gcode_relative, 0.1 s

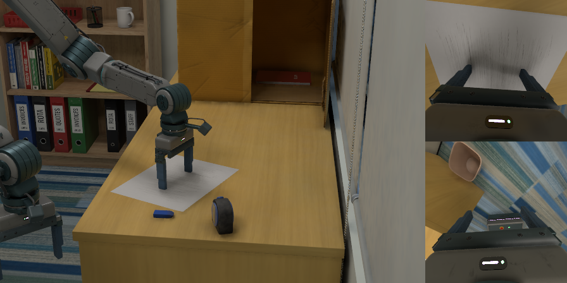R 691 68 40, 0 0 -100, 0 -100 0, 110. L 494 548 13, 1 0 -100, 37 -93 0, 110. Camera 1751 -306 720, -73 57 -37, 61 79 0

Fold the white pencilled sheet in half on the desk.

G4 P0
